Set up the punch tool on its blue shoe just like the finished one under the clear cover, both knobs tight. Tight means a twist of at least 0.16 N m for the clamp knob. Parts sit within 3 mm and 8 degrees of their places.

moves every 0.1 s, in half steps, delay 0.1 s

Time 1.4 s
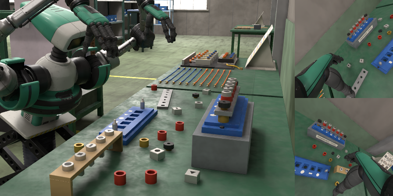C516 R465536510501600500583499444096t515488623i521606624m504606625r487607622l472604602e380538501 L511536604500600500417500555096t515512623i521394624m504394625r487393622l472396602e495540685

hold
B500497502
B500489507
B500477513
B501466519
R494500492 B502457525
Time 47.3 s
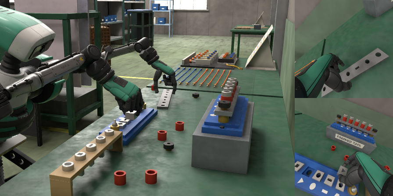C516 R488584520511594532595500467014t515527624i515567625m507545562r490543556l478542551e409557442 L521595625500600500401500513037t515489624i515417626m506456574r490460566l478461560e426570668

R501494608500498500500
R503502602
R504514582501498498500
R501524558501498498500
R498526530e512500520
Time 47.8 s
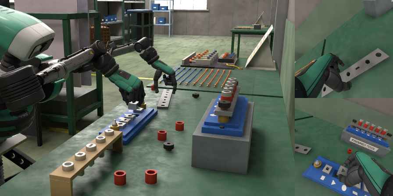C516 R489585546510594533595500469014t515527624i515567625m507545562r490543556l478542551e423552460 L521595625500600500401500513037t515489624i515417626m506456574r490460566l478461560e426570668

R499524510
R499512502
R498504499
hold
hold
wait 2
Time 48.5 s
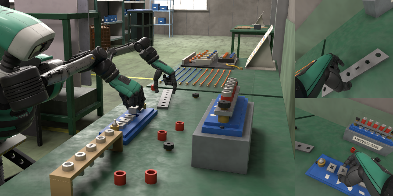C516 R489589548510594533595500470014t515527624i515567625m507545562r490543556l478542551e425553462 L521594625500600500401500513037t515489624i515417626m506456574r490460566l478461560e426570668

R500498497 L498500499
hold
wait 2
R499500502500498500500
R499504502500496500500
R500508500500494500500
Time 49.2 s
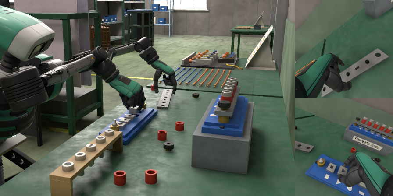C516 R489589548510594533596500471014t515527624i515567625m507545562r490543556l478542551e425553462 L521595625500600500401500513037t515489624i515417626m506456574r490460566l478461560e426570668

R501508498
R501506498
R501506498
R501506498t501517495
R498508499
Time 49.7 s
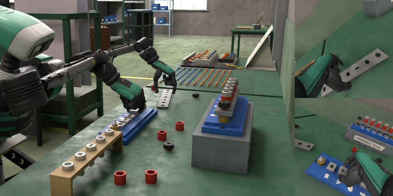C516 R490592548509594533596500473014t515527624i515567625m507545562r490543556l478542551e425555461 L521595625500600500401500513037t515489624i515417626m506456574r490460566l478461560e426570668

R497510500
R497510500
R499506502
hold
L501500498
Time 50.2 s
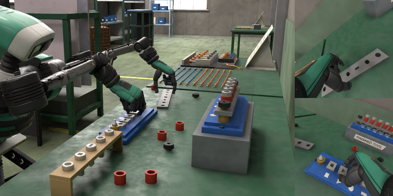C516 R490593548510594534596500472013t515528624i515567625m507545562r490543556l478542551e425556461 L521594625500600500401500513037t515489624i515417626m506456574r490460566l478461560e426570668

hold
hold
Lt500501500i501499500m500500501
Lt500505501i502493501m499499512
Lt500513500i505486500m498491532
Lt500519499i506481498m499462547
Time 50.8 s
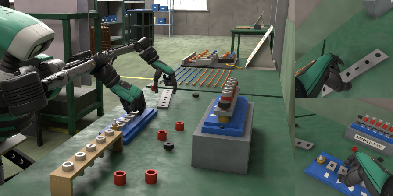C516 R490593548510594534596500472013t515528624i515567625m507545562r490543556l478542551e425556461 L521595625500600500401500513043t515492625i516413627m506457581r490460566l478461560e426570668

Lt500518498i506487499m501441538
Li504492499m502455519
Li503496499m502474502
Lm500488499
hold
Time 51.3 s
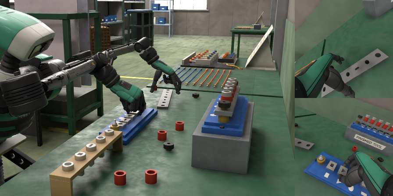C516 R490593548510594534596500472013t515528624i515567625m507545562r490543556l478542551e425556461 L521594625500600500401500513096t515512623i523396625m506400626r490460566l478461560e426570668

Li500497499
Lm500499500
hold
Rt500508498i501492498 Lt500490502i500505501m500506500
Rt500499500i500499500 Lt500484502i500512501m500511500
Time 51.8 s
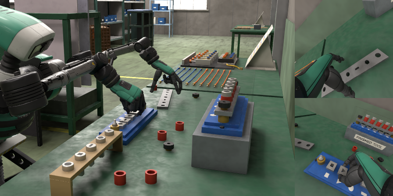C516 R490593548510594534596500472013t515528624i515567625m507545562r490543556l478542551e425556461 L521594625500600500401500513096t515512623i524395625m506394625r490460566l478461560e426570668

R500502500i500501500 L500502500t500485501i500511500m500512500
Rt500498500i500502500 Lt500490500m500512500
R499496502t500498500i500502500 L500502500t500491499i500506499m500512500
R499484502t500497500i500503500 L499502502t500495500i500504500m500510500
R501476496500498500500t500494500i500506500m500499504r500500503l500498502 L499502502t500495500i500505500m500505500
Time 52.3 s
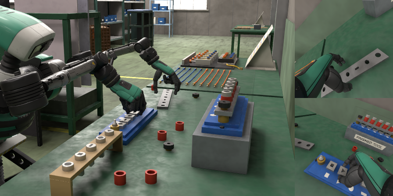C516 R490593548509594533596500473018t515525624i515570625m507545562r490543556l478542551e425556461 L521595625500600500401500513066t515492624i523411625m506413625r490460566l478461560e426570668

R505476488497494500500i500504500m500498507r500499504l501497503 Lt500498500i500505500m500503500
R513482472494488501500t500495500i500505500m500499508r500497505l500498505 L500502500
R521490453493478502500t500497500i500502500m500499507r500498505 Lt500498500i500501500m500502500
R526498441492472504500r500500504l500500502e481510466 L500502500t500493499i500502500m500504499r500500498l501499498
R531498435490470502500m499500503r500501503l501500502 L498502499t500501500m501500500r500500501l501500500
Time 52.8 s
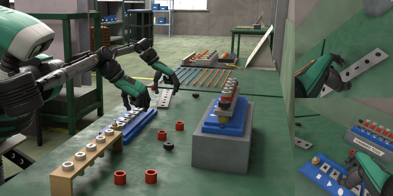C516 R493589541504595530599500485026t515518624i515576625m507543572r490540562l478539556e423556458 L521596625500600500401500513057t515489624i523416625m506417625r490460566l478461560e426570668

R531498435490468499500r500500502 L498502499t500502500m500499500r500500501
R530498433488466498500r500500502 L500502500r500500501l500500501
R530500433488466498500m500500501l500500502 L502508501t500497500m500501500
R530498433488468498500r500500501 L500518503t501492500i500503500m500504500r500500498l500500499
R530498433488468498500 L501526506t500495500i500505500m500505500r499500500l500501500
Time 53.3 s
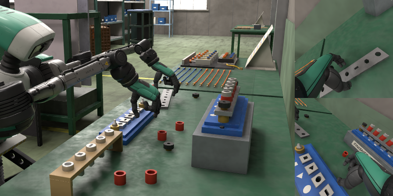C516 R501588522497598520599500515027t515518624i515576625m506543574r490541565l479539558e419560451 L521597625500600500401500513055t515487624i523418625m506418625r490460566l479461560e426570668

R530498433490466497500 L501526506t500492500i500510500m500509500r500500501l500500501
R530500433490466497500e498508496 L500520503t500490500i500512500m500512500r500500501l500500501
R530500433488468495500 L500512500t500490500i500512500m500512500
R528498435490468494500 Lt501494499i500502499m500502499r500500499l500500499
R530500436490468494500 L497512500499500502500t502482496i499506498m500506497r500500497l501500497
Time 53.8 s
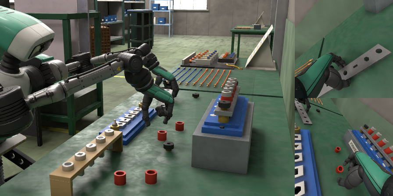C516 R509588504496600509590500544027t515518624i515576625m506543574r490541566l478539559e419563449 L522601626501600500401501513040t515481625i524427626m506426626r490460566l479461560e425572669

R529500438490468494500 Lt503471491i499511496m500511495
R526500444491472495500 Lt503471492i499514497m500513496r500500497l501499497
R520504454494478495500 Lt503471491i499517496m499516495r500500497l501500497
R516510469495484496500 Lr500500497
R511514481497490497500 L500506500r500500497l500500498
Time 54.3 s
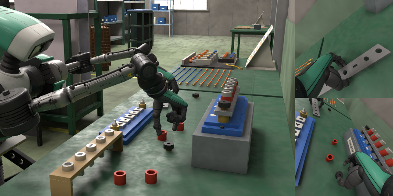C516 R515589489499600501576500565027t515518624i515576625m506543574r490541566l478539559e422565452 L522601626500600500401500513038t515479624i524426625m506426625r490460562l479461556e424572669

R506516492 L500502500i498516497r500500497l500500498
R501514498 L500496500
L500486500t503470491r500499497l500499498
L500474500
L498458499
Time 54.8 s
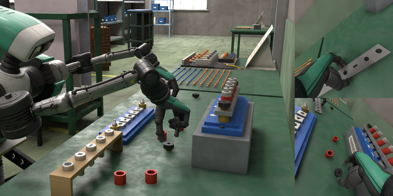C516 R517592487500600500574500567027t515518624i515576625m506543574r490541566l478539559e422567453 L522601626499600500401499513038t515479624i523426625m506426625r490460558l479460553e425572669

L493438489
L486416476r499499499l500499499
L480418455500502500500e520474485
L471434432500504500500e520472485
L466456416501506498500r500498499e520476485
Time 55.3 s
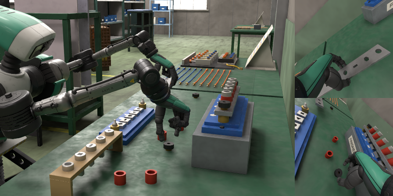C516 R517592487500600500574500567027t515518624i515576625m506543574r490541566l478539559e422567453 L519586619500600499401500514038t515479624i523426626m506426625r490459556l478459551e428568667

L462468411501506498500e518474484
L462478408502506501500
L462484408499506502500
L459488408499506502500
L461490410500504500500
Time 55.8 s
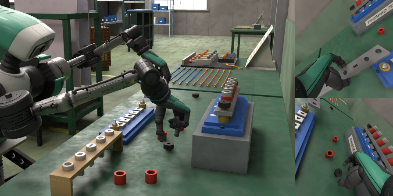C516 R517592487500600500574500567027t515518624i515576625m506543574r490541566l478539559e422567453 L510581595500600500402500519038t515479624i523426626m506426625r490457556l478459551e434562662

L461488410500506500500
L462490408500506500500e531470466
L462490408500506500500e532464459
L461488410500506500500e532464456
L461488410500506500500e532464449
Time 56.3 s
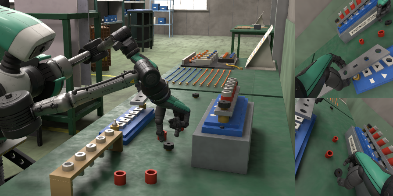C516 R517592487500600500574500567027t515518624i515576625m506543574r490541566l478539559e422567453 L500580570500600500403500524038t515479624i523426626m506426625r490457556l478459551e442554653

L461488410e532466446
L461490410500504500500e530468442
L462488411498506499500e526466438
L466490419498506499500e523474441
L471490434e518480450
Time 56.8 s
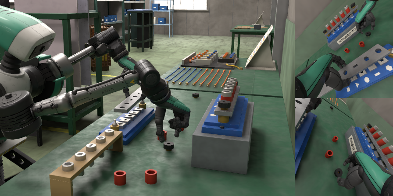C516 R517592487500600500574500567027t515518624i515576625m506543574r490541566l478539559e422567453 L490580545500600500404500529038t515480624i523426626m506426625r490457556l478459551e451545638

L481498458499502502500e510486466
L490502481
L495504496
hold
hold
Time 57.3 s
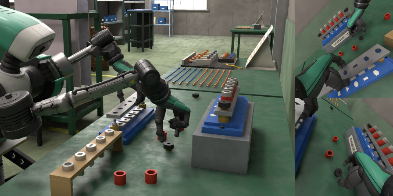C516 R517592487500600500574500567027t515518624i515576625m506543574r490541566l478539559e422567453 L487582537499600500405499530038t515480624i523426626m506426625r490457556l478459551e453543630

hold
hold
hold
hold
R496496502
L497490503
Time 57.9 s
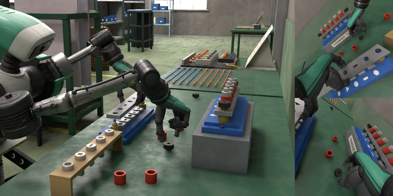C516 R517592487500600500574500567027t515518624i515576625m506543574r490541566l478539559e422567453 L487581537499600500405499530038t515480624i523426626m506426625r490457556l478459551e453543630

Lt501470491m500514496
R497498500 L497490500
hold
hold
L497496500498502499500
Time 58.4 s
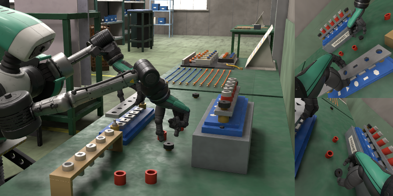C516 R517592487500600500574500567027t515518624i515576625m506543574r490541566l478539559e422567452 L487581537499600500405499530038t514479624i523426626m506426626r490457556l478459551e453543630

L496500502496504499500
L497504503496504499500
L499502502
L497502500
L497502500
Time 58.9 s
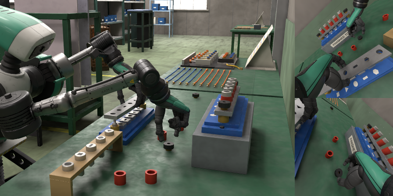C516 R517592487500600500574500567027t515518624i515576625m506543574r490541566l478539559e422567452 L487584538500600497405501533038t514479624i523426626m506426626r490457556l478459551e453545632

L497502500
L497504500t504470491m500515495
L497508500
L497512500
L500492500500500500500
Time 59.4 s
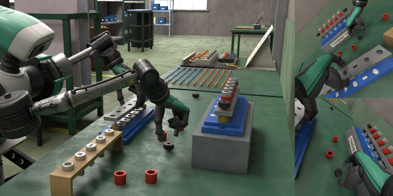C516 R516592487500600500574500567027t515518624i515576625m506543574r490541566l478539559e422567452 L487585537501600497405502533038t514479624i523426626m507426625r490457556l478459551e454545632

hold
L498494499
hold
hold
hold
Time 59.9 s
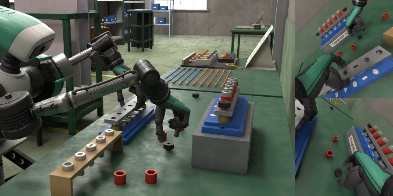C516 R517592487500600500574500567027t515518624i515576625m506543574r490541566l478539559e422567452 L487585537500600497405501533038t515479624i524426626m507426625r490457556l478459551e454546632

hold
L497488500
L497486500
L497486503499496502500
L497490503497494500500t504470491m499515495
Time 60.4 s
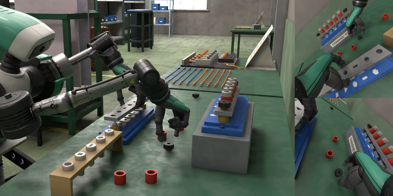C516 R517592487500600500574500567027t515518624i515576625m506543574r490541566l478539559e422567452 L487584537500600497405501533038t515479624i524426626m507426626r490457556l478459551e454545632

L497496503497494500500
L497500503
L497502500
L497502500
L497504500
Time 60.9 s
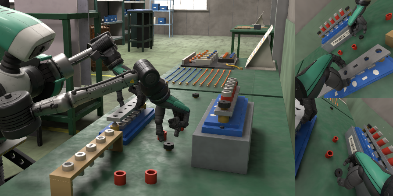C516 R517592487500600500574500567027t515518624i515576625m506543574r490541566l478539559e422567452 L487585538500600495404501529038t516480624i523426626m507426626r490457556l478459551e454546633

L497504500
L497502500
L497502500
L499504502
L497504500
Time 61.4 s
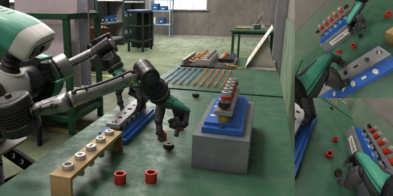C516 R517592487500600500574500567027t515518624i515576625m506543574r490541566l478539559e422567452 L487588538500600496404501529038t515479624i523426626m507426626r490457556l478459551e454547633

L497502500
hold
L497498500500500500500
hold
Rt500501500i500499500 L497504500t504474493i499513497m499513496
R498508499t500503500i500497500 L497502500t502489498i499506499m500506499
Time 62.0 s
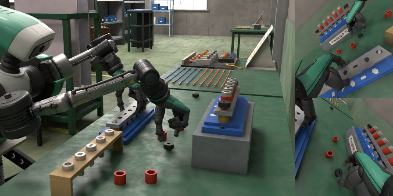C516 R517592487500600500574500567027t515518624i515576625m506543574r490541566l478539559e422567452 L487589538500600495404502529038t515479624i523426626m507426626r490457556l478459551e454548633

R498522499t500501500i500499500 Lt500501500i500499500m500499500
R500528497t500505500i500495500 Li500499500m500499500
R498524499t500510500i500490500 L497500500t500502500i500498500m500499500
R499518502t500503500i500496500 L497488500t500502500i500498500m500498500
R499510502t500499500i500500501 L499472502t500505500i500496500m500496500
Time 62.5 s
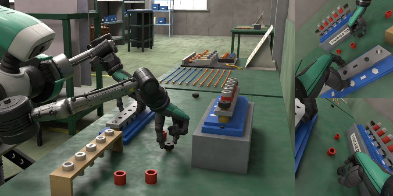C516 R516598487500600500574500567016t515525624i515569625m506543574r490541566l478539559e421570451 L487590538500600495404501529043t515482624i524424626m507424626r490457556l478459551e455548633

Rt500500499i500498500 L507458511t500508500i500493500m500492499r500501502l501502503e489484507
R498500499t500508498i501491498m500500498r500500499l500500499 L515452523500498500500t501500500i500501500m500500499r500502506l500502505
Rt501515497i502484496m500500497r500500497l501500497 L532462545500494500500t500497500m500504500r500502504l500501504
Rt500498501i500499500m500500501r500499500l500500501 L549476567500492500500r500501506l500500502
R502490501t501504500i501494499m500500501l500500501 L558492580500492500500t500498500r500501505l501500502
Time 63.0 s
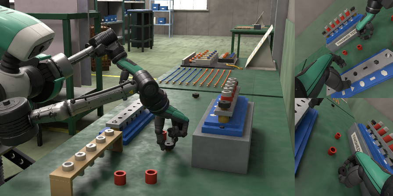C516 R516599487500600500574500567013t515527623i515566625m506543572r490541564l479539557e421571451 L492580545500600495404501527047t515484624i524422626m507422625r490459560l478461555e452546636

R499480502500498500500t501511498i501488497m500500498r500500498l500501499 L560500584503492500500e478520545
R486474507500494500500t501516495i502484495r500500497l501501497 L560506584503492500500e478520542
R470470514500490500500t501516496m500500497 L560506581501492498500r500500501l500500502e479522537
R447466523500482500500t501517495i502484495m500500497r500500497l501501498 L557510582501492498500r500500501e482526534
R429466532502474501500m500500497l500500498 L558510583501492498500l500500502e484524528
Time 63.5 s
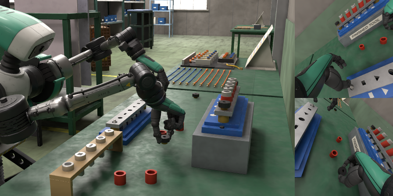C516 R512594489500600500571500571013t515526624i515565625m506543570r490540562l479540556e420569450 L508581567500600497402501519045t515483624i524423626m507424626r490460565l479461558e447552648

R420460537502470501500t502517496m500500497r500500497l500500498 L558508583500490500500e486520523
R415462539502468501500m500500497r500500497l500500498 L558510583502490501500e487516518
R415462539500468500500 L560510581503492500500e491514514
R417462537500470503500m500500497r500501498l500501498 L561508583501492498500e493514512
R422462537500472503500 L558508583501492498500e495512509
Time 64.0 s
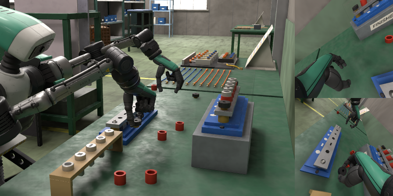C516 R491584499501600500548500587013t515526624i515565625m506543566r490540558l479540553e413568442 L524584590500600498401500512044t515483624i524423626m507424626r490460566l479461559e443558654

R431468533502474501500 L558510583501490498500e499510504
R445480525502480501500m500501499r499501499l500501499 L560510581501490498500e504506498
R463494516502486501500 L561510583501492498500e507502495
R478504510500490503500 L561510583501492498500
R491510505m500501499r500502499 L560508581501492498500
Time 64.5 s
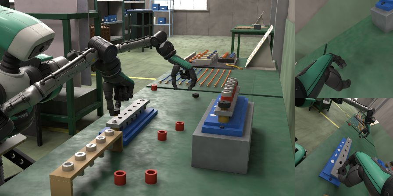C516 R476579505501600500532500595013t515526624i515565625m506544563r490541557l478542551e409567439 L540587613500600499400500504044t515483624i524423626m507424626r490460566l479461559e443560654

R497512500 L555508577501492498500
L552508569501492498500
R500500500 L542508556501494498500
L530510538501494498500
L516512521
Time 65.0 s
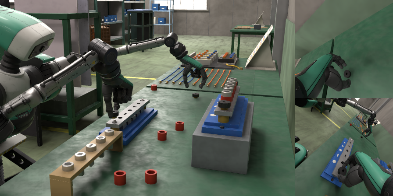C516 R475581506500600500530500595014t515526624i515565625m506545563r490543556l478542551e409568439 L553590631500600499400499497044t515483624i524423626m507424626r490460566l479461559e448560649

L505514507
L500510500
hold
hold
hold
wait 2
